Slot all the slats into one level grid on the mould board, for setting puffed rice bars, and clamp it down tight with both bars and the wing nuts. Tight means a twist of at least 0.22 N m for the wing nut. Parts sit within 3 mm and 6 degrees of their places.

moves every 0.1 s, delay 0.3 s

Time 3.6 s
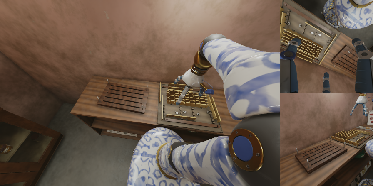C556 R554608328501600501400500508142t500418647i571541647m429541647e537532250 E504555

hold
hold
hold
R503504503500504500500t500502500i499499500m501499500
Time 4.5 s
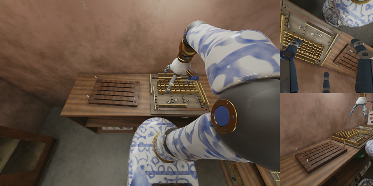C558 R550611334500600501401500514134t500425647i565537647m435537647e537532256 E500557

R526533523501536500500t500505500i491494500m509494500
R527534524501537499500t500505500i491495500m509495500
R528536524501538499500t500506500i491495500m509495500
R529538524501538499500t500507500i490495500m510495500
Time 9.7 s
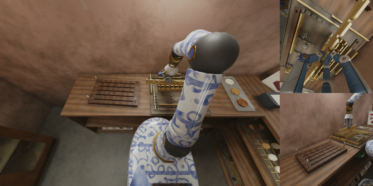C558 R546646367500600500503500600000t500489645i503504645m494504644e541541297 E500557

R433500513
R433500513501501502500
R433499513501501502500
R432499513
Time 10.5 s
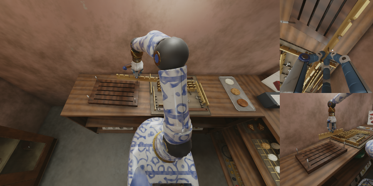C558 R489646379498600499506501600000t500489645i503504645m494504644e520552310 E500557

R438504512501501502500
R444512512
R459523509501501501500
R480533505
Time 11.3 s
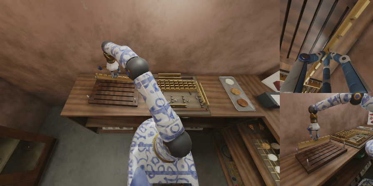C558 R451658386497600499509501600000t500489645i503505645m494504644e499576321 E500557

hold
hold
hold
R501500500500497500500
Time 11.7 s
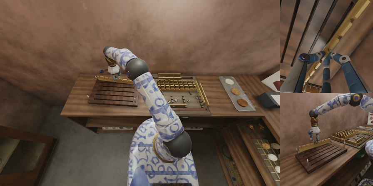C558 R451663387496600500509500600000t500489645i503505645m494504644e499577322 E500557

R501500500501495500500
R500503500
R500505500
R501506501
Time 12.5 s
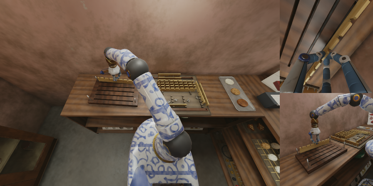C558 R451665387496600501504500600000t500489645i503505645m494504644e499578322 E500557

R501504500500500498500
R501505500500500497500
R500505500500500497500
R501505500
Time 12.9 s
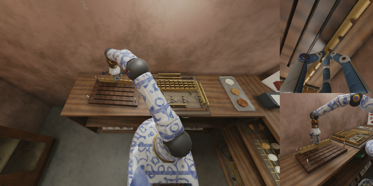C558 R452666387498600501504500600000t500489645i503505645m494504644e499578322 E500557

R501505500
R501504500500500499500
R501503500
R502502501
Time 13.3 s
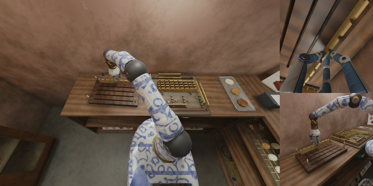C558 R451668387500600501503499600000t500489645i503505645m494504644e497580323 E500557

hold
hold
hold
Rt500517490i480487484m519488485
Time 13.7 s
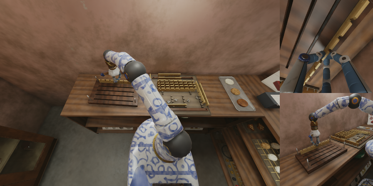C558 R451669387501600500503500600000t500489645i503505645m494504644e497581323 E500557

R501499500t500499500i499500500m501500500
Ri501500500m499500500
R501499500t500499500i501501500m499501500
Rt500499499i501500499m499500499
R500497500t500498499i501501499m499501499
R500491500t500495500i508503500m496502501
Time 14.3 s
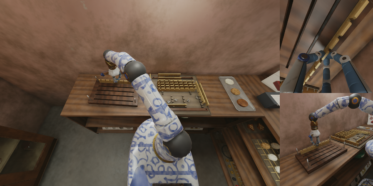C558 R451669387501600500503500600005t500486646i505506646m492505645e496581323 E500557

R501484500t500494501i509503501m495503502
R506475499t500497501m495502502
R514470498t500500501m496502501
R532475496i502500500
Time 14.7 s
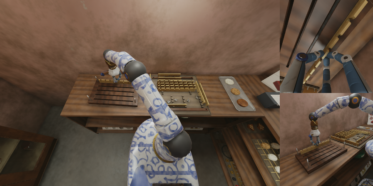C558 R451667387501600501503499600012t500483646i509508645m489507645e497580322 E500557

R549486493499500500500
R560494491i501500500m499500500
R564497491
R564499491
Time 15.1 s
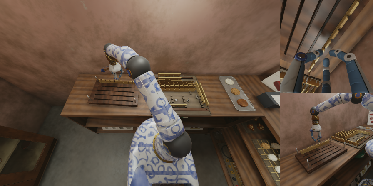C558 R461657385501600501503499600020t500481647i515509646m485509646e505567319 E500557

R565500490
R564500490499499499500
R563499490
R564499491
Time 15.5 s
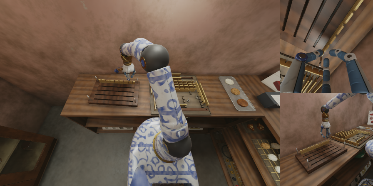C558 R487656381500600501503499600020t500481647i516509646m484509646e519555313 E500557

R565499491
R564500491
R565500490
R564499490
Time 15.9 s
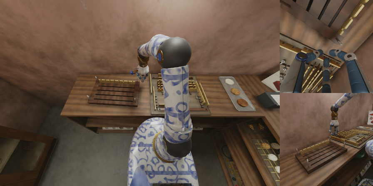C558 R514656377500600500502500600021t500481647i516509646m484509646e531549309 E500557

R564499491499499500500
R563499490
R563500490
R560503490
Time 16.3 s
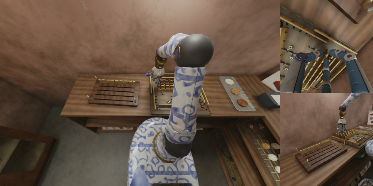C558 R541655373500600500502500600021t500481647i516509646m484509646e542546305 E500557

R556506492
R547511493
R535515494
R521517496
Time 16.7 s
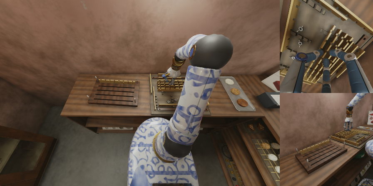C558 R567656368500600499502501600021t500481647i516509646m484509646e552546304 E500557

R510515499
R503508500
hold
hold
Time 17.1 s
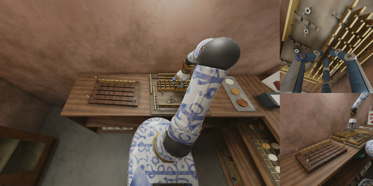C558 R580662366500600499502501600021t500481647i516509646m484509646e557550307 E500557

R500500500
hold
R500504500
R500512500
R500517500
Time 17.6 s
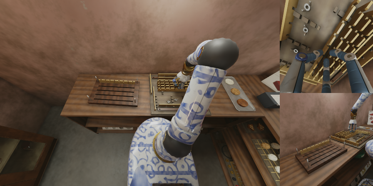C558 R580664366500600499502501600021t500481647i516509646m484509646e557550307 E500557

R500516500
R500510500
R500505500
hold
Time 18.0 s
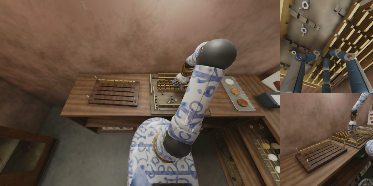C558 R580669366500600499502501600021t500481647i516509646m484509646e558552310 E500557

hold
hold
Rt500506500i496498500m504498500
hold
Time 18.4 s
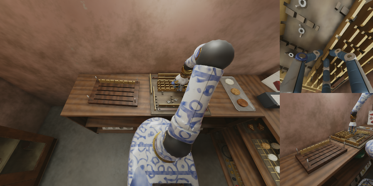C558 R580671366500600499502501600021t500481647i516509646m484509646e558553311 E500557

Rt500506500i496498500m504498500
Rt500506500i496497500m504498500
Rt500501500i496497500m504497500
Ri496497500m500499500
Ri495496500
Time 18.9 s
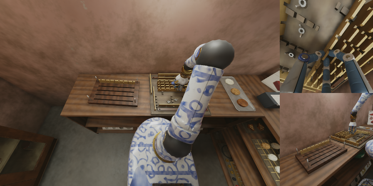C558 R580671366500600499502501600012t500487647i512508647m488507647e558553311 E500557

Rt500501499i495496499
Ri494496499m499500500
Rt500515492i484490488m517490490
R500496500t500527483i471482473m531482475
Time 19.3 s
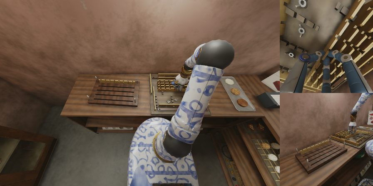C558 R580671366500600499502501600009t500486648i509506648m489507647e558553311 E500557

R500490500t500535474i465477459m537478462
R500480500i466478461m535479464
R500469500
R489467501t500532476
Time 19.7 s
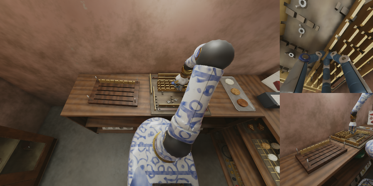C558 R580670366500600499502501600001t500488646i503504645m493504645e558552310 E500557

R469474502500501500500
R451485503
R441493504500501501500
R435498504
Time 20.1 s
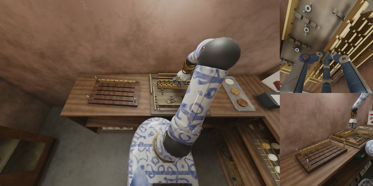C558 R577658367500600500502500600000t500489646i503505645m494505644e553547304 E500557

R434500504500501501500
R433501503500501501500
R435500503
R435499504500501501500
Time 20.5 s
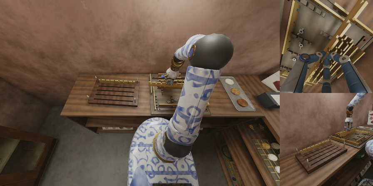C558 R552656369500600500503500600000t500489646i503505645m494505644e543544303 E500557

R435499504
R433500504500501502500
R434500504
R434500504
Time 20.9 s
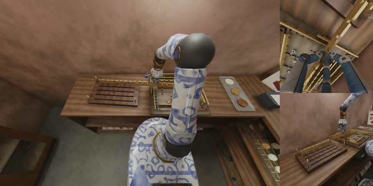C558 R524656370500600500505500600000t500489646i503505645m494505644e533546305 E500557

R435499504500501501500
R434499504
R433499504501501502500
R435500504
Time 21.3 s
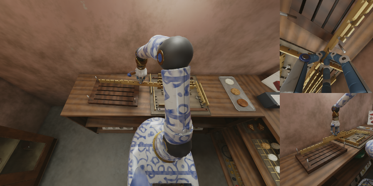C558 R496656372499600499506501600000t500489646i503505645m494505644e521550308 E500557

R438501505
R445505504500501501500
R455510503
R468513502
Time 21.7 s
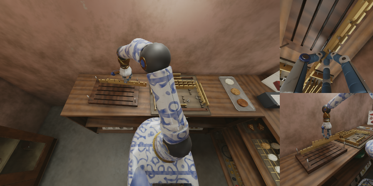C558 R469656374497600500507501600000t500489646i503505645m494505644e508559313 E500557

R482514501501500501500
R492511501
R497505500
R500501500
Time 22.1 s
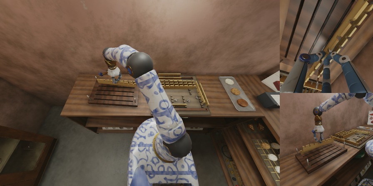C558 R452660376497600499508501600000t500489646i503505645m494505644e500568316 E500557

hold
hold
R499501500500497501500
R498503501500495501500
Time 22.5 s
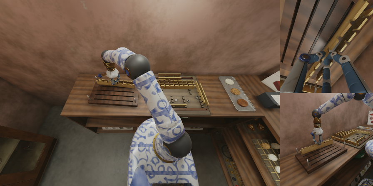C558 R450662376497600500508500600000t500489646i503505645m494505644e499568316 E500557

R498505501
R499506500
R501506499
R502505500
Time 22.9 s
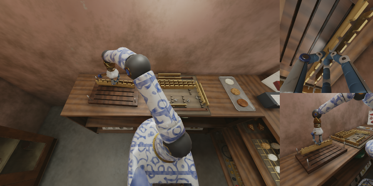C558 R450663376496600500504500600000t500489646i503505645m494505644e499569317 E500557

R503504500
R504503500
R503502500500500499500
R500503500500500498500
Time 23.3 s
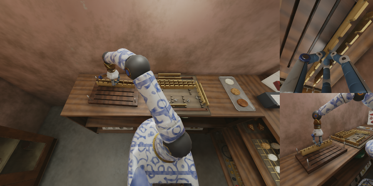C558 R450666376496600500504500600000t500489646i503505645m494505644e499570317 E500557

R500504500500500497500
R500504500
R500505500
R500505500500500499500
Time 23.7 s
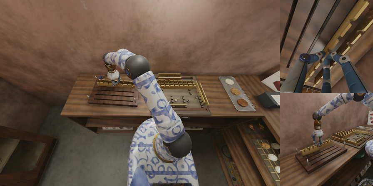C558 R450667376497600500504500600000t500489646i503505645m494505644e498571317 E500557

R500504500
R500503500
R500502500
hold
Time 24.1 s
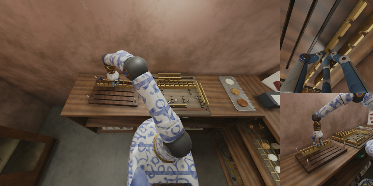C558 R450669376499600499504501600000t500489646i503505645m494505644e497572318 E500557

hold
Rt500518490i480487484m520488485
R500501500t500500501i499500500m501500500
Rt500499500i501500500m499500500
R500501500t500499500i501500500m499500500
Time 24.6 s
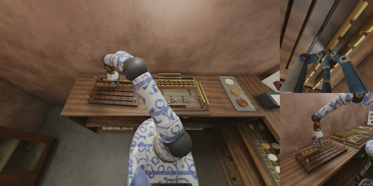C558 R450670376499600500504500600000t500489646i503505645m494505645e497573318 E500557

R500500500t500499499i501500499m499500499
R500498500t500498499i501501499m499501499
R500492500t500494499i509504499m495502500
R501484500t500493500i511503500m495502501
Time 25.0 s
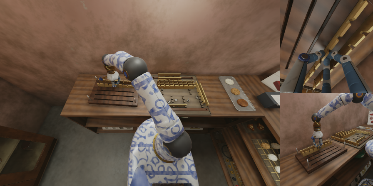C558 R450670376499600499504501600006t500486647i505507646m491506645e497573318 E500557

R506474500t500496500i509502501m495502501
R514469500t500500501m497502501
R531475499m498501501
R548485498
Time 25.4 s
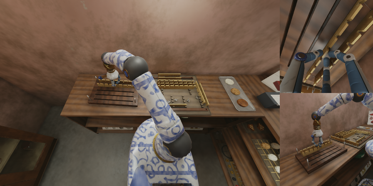C558 R451663376499600500504500600019t500480646i514509646m487508646e499569316 E500557

R559493499500499499500t500501500
R563497500
R564499500
R565499499
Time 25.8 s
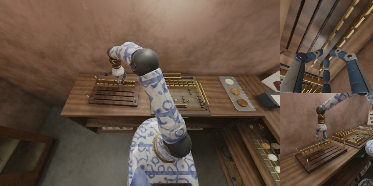C558 R469656375499600500503500600021t500481647i516509646m485509646e509558312 E500557

R566499499
R566500499
R565500499
R565499500
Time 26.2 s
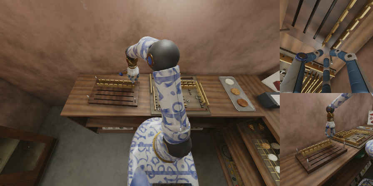C558 R496656375499600500503500600020t500482647i516509646m485509646e522551309 E500557

R565499500
R565500500
R565500499
R564500499
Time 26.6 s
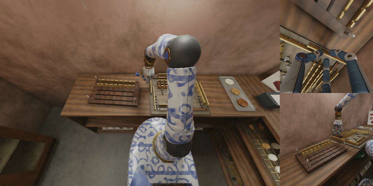C558 R523656374499600500503500600020t500482647i516509646m485509646e534547307 E500557

R564500498
R565500498500499499500
R562501499
R556505499
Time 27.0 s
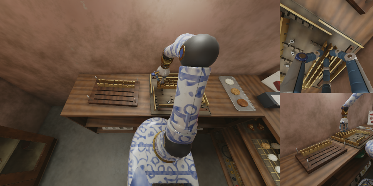C558 R550656374499600500503500600020t500482647i516509646m485509646e544547306 E500557

R547511499
R536514500
R522516500500500499500
R510515500
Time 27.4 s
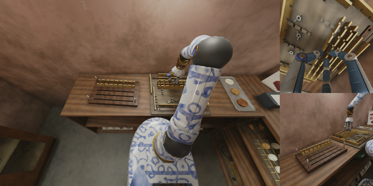C558 R574658373500600500502500600020t500482647i516509646m485509646e554550308 E500557

R503509500
hold
hold
hold
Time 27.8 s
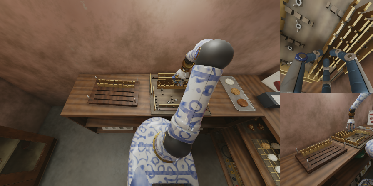C558 R580664373500600500502500600020t500482647i516509646m485509646e558553311 E500557

hold
R500508500
R501516500
R500518500
R500514500
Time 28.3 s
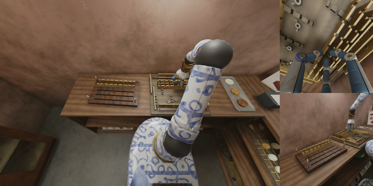C558 R580665373501600500502500600020t500482647i516509646m485509646e558553312 E500557

R500508499
R500502500
hold
hold
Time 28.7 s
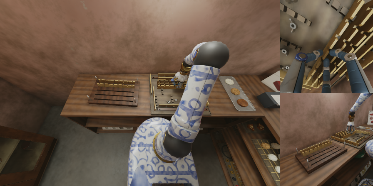C558 R580671373501600500502500600020t500482647i516509646m485509646e559556314 E500557

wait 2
Rt500505500i497498500m504497500
hold
Rt500505500i497498500m504497500
Rt500505500i496498500m505498500
Rt500503500m501500500
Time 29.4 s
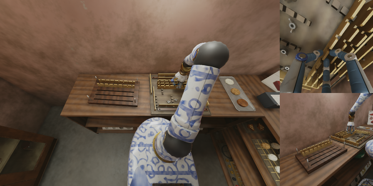C558 R580671373501600500502500600017t500484647i515509646m486508647e559556314 E500557

Rt500500499i496498500
Rt500499499i496497500
Ri496497500
Ri496496500
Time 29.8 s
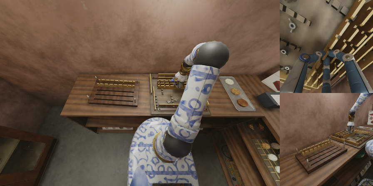C558 R580671373501600500502500600010t500488647i511507647m489507647e559556314 E500557

Ri495496500
R500496500t500507497i492494495m508495496
R500489500t500520489i477486481m523486483
R501479500t500530479i467480464m534480468
